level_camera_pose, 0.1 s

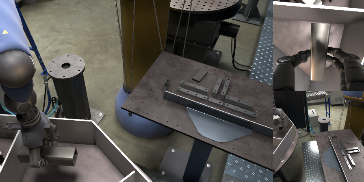R -290 746 437, 1 100 0, 5 0 100, 44, tips 0 -33 176, 15 34 178, -15 33 178. Camera 904, 1 72 70, 100 -1 0
R428687359501600500505500600044t500500500i500500500m500500500

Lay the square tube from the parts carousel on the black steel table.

R429674361501600500505500600029t500522493i500482495m500482495
